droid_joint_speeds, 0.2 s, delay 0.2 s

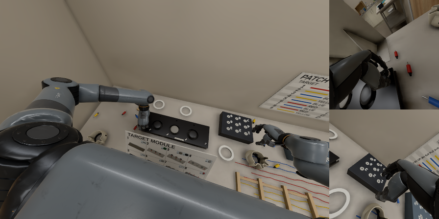R joints 37 104 -89 118 -2 -17 101, 451 -399 177, 0 1 -100, 100 2 0, 52, tips 17 12 124, 27 81 124, 6 81 125, -13 40 67. L joints 46 60 -81 98 101 -78 -123, 374 252 60, 0 1 -100, 96 28 0, 14, tips 16 -25 123, 25 -69 125, 6 -44 69, -13 -41 61. Torso joints 814. Base. Head 17 57. Camera 116 20 755, 52 16 -84, 29 -96 0

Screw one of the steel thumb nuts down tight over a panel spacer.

[0.00, 0.00, 0.00, 0.00, 0.00, 0.00, 0.00, 0.46, 0.000, 0.000, 0.000, 0.000, 0.000, 0.000, 0.000, 0.000, 0.000, 0.000, 0.000, 0.000, 0.15, -0.21, -0.23, 0.07, -0.44, -0.40, -0.65, 1.00, 0.000, 0.000, 0.000, 0.000, 0.000, 0.000, 0.000, 0.000, 0.000, 0.000, 0.000, 0.000, 0.000, 0.000, 0.000, 0.00, 0.00, 0.00]
